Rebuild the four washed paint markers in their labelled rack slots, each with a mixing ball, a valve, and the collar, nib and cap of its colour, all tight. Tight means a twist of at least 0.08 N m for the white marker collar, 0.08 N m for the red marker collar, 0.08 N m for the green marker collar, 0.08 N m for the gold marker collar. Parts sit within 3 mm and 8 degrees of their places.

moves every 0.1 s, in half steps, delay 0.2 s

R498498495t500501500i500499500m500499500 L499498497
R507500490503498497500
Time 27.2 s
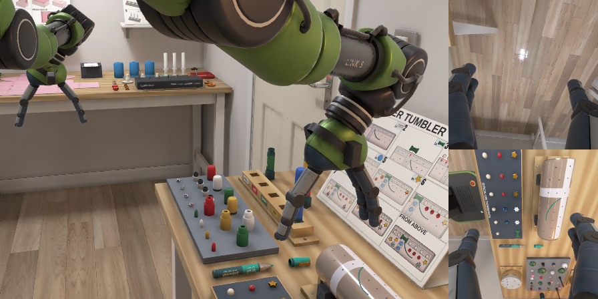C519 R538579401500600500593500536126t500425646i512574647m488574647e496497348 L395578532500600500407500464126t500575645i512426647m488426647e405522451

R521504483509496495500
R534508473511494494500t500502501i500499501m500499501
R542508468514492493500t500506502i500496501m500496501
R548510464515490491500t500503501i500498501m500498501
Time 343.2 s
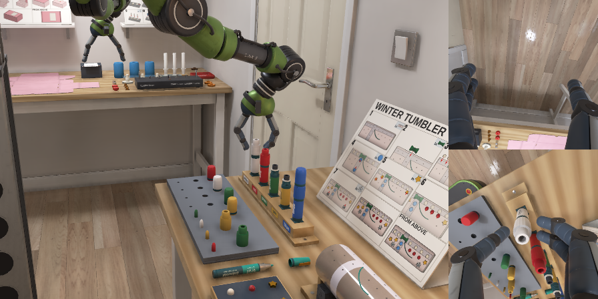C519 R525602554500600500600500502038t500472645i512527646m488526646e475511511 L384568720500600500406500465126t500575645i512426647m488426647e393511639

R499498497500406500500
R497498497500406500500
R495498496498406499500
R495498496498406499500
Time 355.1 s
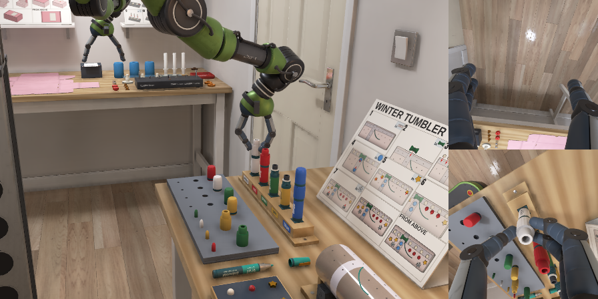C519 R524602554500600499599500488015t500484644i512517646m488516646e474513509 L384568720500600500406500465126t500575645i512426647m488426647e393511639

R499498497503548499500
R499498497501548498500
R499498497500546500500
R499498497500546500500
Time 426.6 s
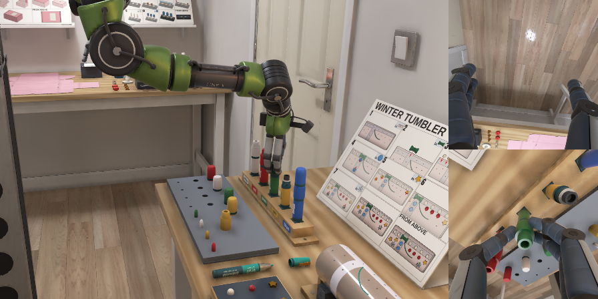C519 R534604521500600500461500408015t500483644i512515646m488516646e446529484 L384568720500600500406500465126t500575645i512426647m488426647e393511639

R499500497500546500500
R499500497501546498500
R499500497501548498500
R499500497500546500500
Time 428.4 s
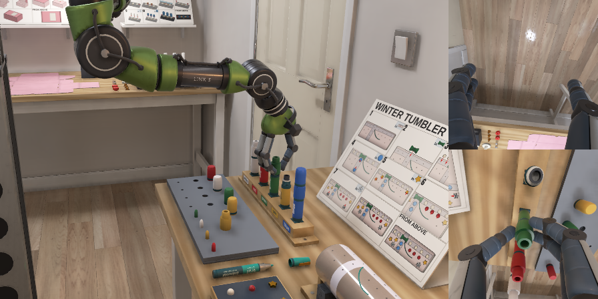C519 R534604521500600500414500449019t500481645i512517646m488517646e440530483 L384568720500600500406500465126t500575645i512426647m488426647e393511639

R497500497500442500500t500493500
R500498496500424500500
R501498498502412501500
R501498498502408501500t500499500i500501500
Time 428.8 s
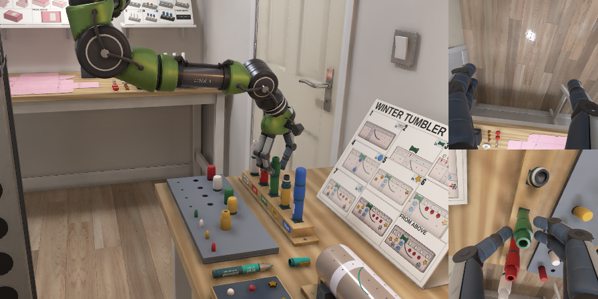C519 R534604521500600500424500435033t500474645i512524646m488524646e440530483 L384568720500600500406500465126t500575645i512426647m488426647e393511639

R498500499502406501500t500499501m500500501
R500498500502404501500
R501498498502404501500
R501498498500406500500
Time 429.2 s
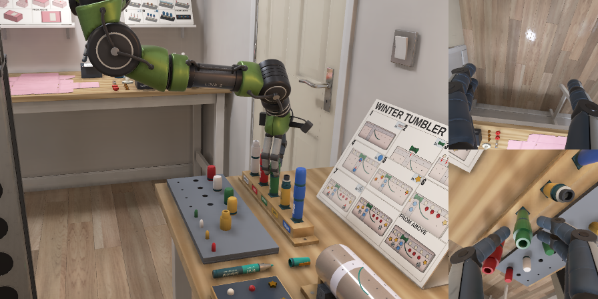C519 R534604521500600500468499405038t500472645i512527646m488527646e447528484 L384568720500600500406500465126t500575645i512426647m488426647e393511639

R499498497500406500500
R499498497500406500500
R499498497502406501500
R501498498502406501500
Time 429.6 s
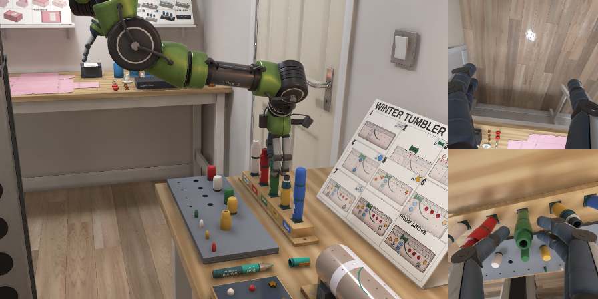C519 R534604521500600499524499403038t500471646i512527646m488527647e457526486 L384568720500600500406500465126t500575645i512426647m488426647e393511639

R501498498501406503500
R498498499499406502500
R498498499499406502500
R499498497500408500500
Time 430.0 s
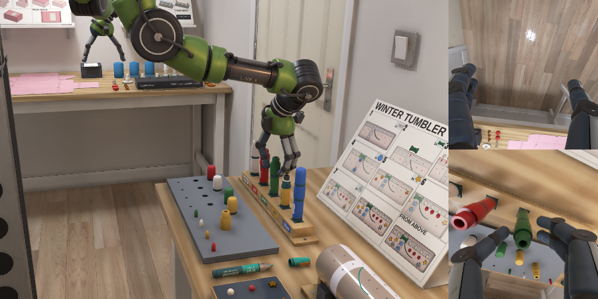C519 R534604521500600500573500431038t500471646i512527646m488527647e467521489 L384568720500600500406500465126t500575645i512426647m488426647e393511639

R499498497500408500500
R499498497500406500500
R498498499499406502500
R498496499499406502500
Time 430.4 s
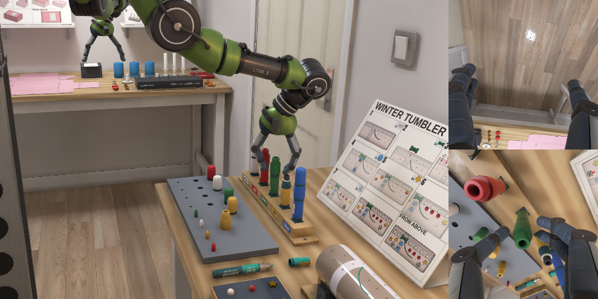C519 R534604521500600500598500480038t500471646i512527646m488527647e474517493 L384568720500600500406500465126t500575645i512426647m488426647e393511639

R496498498500406500500
R498498499500406500500
R499498497498406499500
R498498499498406499500
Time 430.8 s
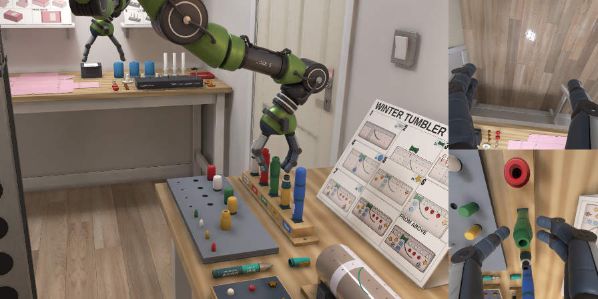C519 R534604521500600500593500536038t500471646i512527646m488527647e476515498 L384568720500600500406500465126t500575645i512426647m488426647e393511639

R497498497500406500500
R497498497500406500500
R499498497500406500500
R496500498498406499500
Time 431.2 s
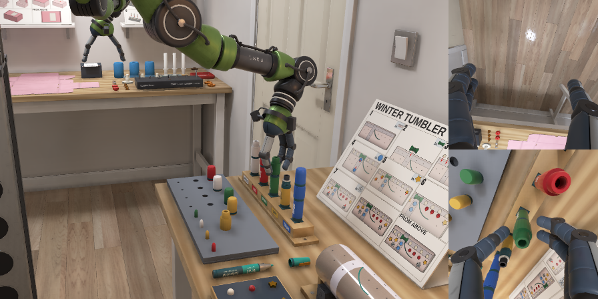C519 R534604521500600500559500581038t500471646i512527646m488527647e472517500 L384568720500600500406500465126t500575645i512426647m488426647e393511639

R496500498498406499500
R496500498501406498500
R499498497501406498500
R499498497501406498500
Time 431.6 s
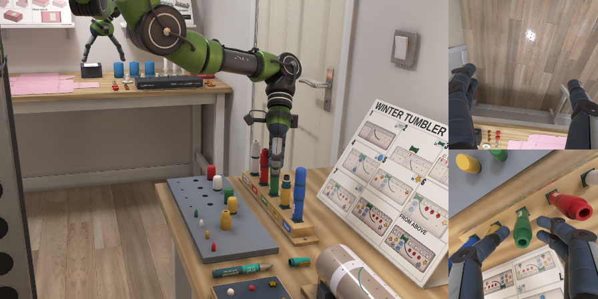C519 R534604521500600500506500600038t500471646i512527646m488527647e463521499 L384568720500600500406500465126t500575645i512426647m488426647e393511639

R499498497500406500500
R497500497500406500500
R497500497501406498500
R497500497501408498500
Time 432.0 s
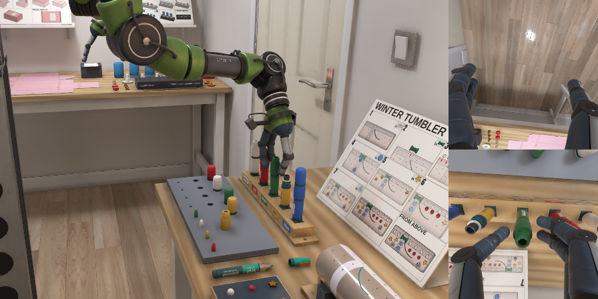C519 R534604522500600500452500588038t500471646i512527646m488527647e454526494 L384568720500600500406500465126t500575645i512426647m488426647e393511639

R499498497501408498500
R499498497501406498500
R500500496501406498500
R500500496501408498500
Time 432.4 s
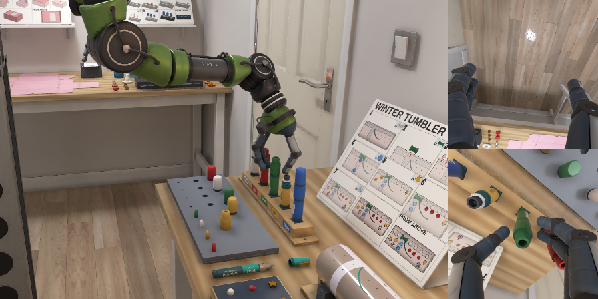C519 R534604522499600500412499548038t500471646i512527646m488527647e445528489 L384568720500600500406500465126t500575645i512426647m488426647e393511639

R502500496501422498500
R502500496501440498500t500504500i500496500m500497500
R503498497501464498500t500505499i500497500m500496499
Rt500503500m500497500
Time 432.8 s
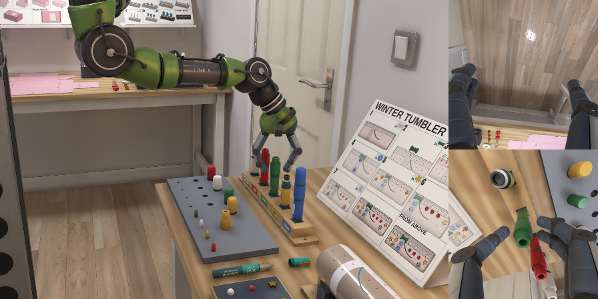C519 R534604521499600500400499496038t500471646i512527646m488527647e440530485 L384568720500600500406500465126t500575645i512426647m488426647e393511639

Rt500505499i500497500m500495499
Rt500500501i500499500m500499500
hold
Rt500498500
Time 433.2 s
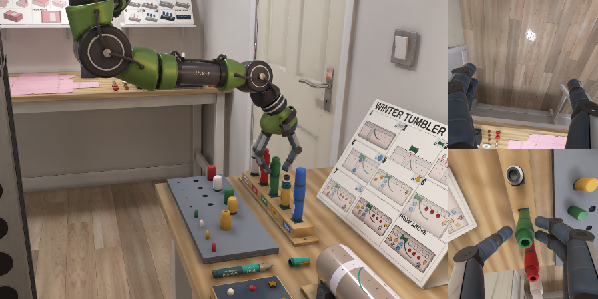C519 R534604521500600500402500480031t500476645i512524646m488523647e440530484 L384568720500600500406500465126t500575645i512426647m488426647e393511639

Rm500501500
Rt500506499i500496500m500496500
Rt500505500
R501498498i500496500
Rt500504500i500496500m500495500
Rt500504500i500496500
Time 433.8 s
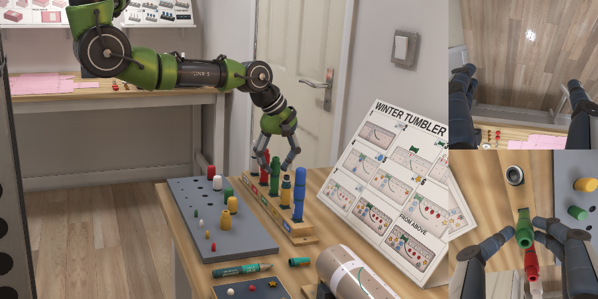C519 R534604521500600500402500480023t500480645i512520646m488520646e440530484 L384568720500600500406500465126t500575645i512426647m488426647e393511639

Rt500504500i500496500m500496500
Rt500503499i500498499m500498499
R499500497t500509496i500493497m500493497
Rt500515493i500489495m500489495
Rt500516493i500488496m500488495
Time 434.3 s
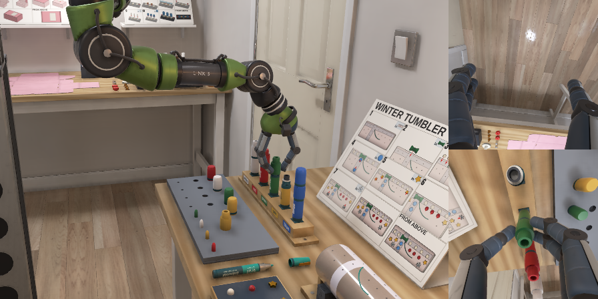C519 R535604521500600500402500480019t500482646i512518647m488517647e440530484 L384568720500600500406500465126t500575645i512426647m488426647e393511639

Ri500488496m500487496
hold
hold
R499498497500508500500m500487495
R499498497500516500500
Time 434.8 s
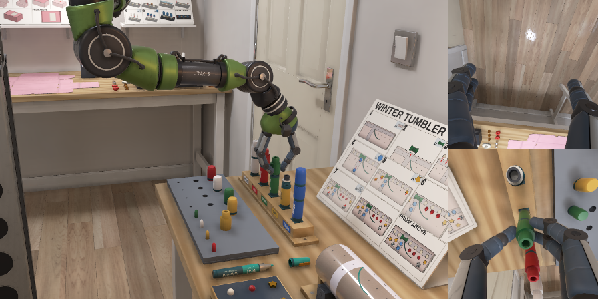C519 R535604521500600500402500480015t500484644i512517646m488516646e440530484 L384568720500600500406500465126t500575645i512426647m488426647e393511639

R500498496500530500500
R500498496500538500500
R500498496501544498500
R500498496501546498500
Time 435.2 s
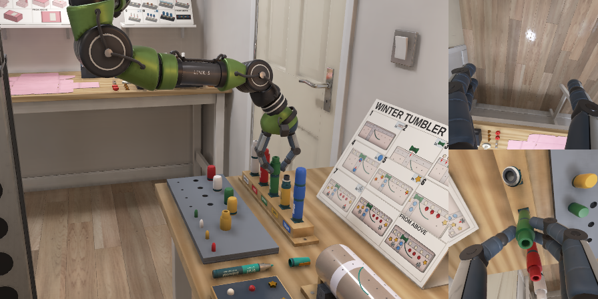C519 R535604521500600500401500489015t500484644i512517646m488516646e440530485 L384568720500600500406500465126t500575645i512426647m488426647e393511639

R500500496500548500500
R500500496500548500500
R499500497500548500500
R500498496500548500500
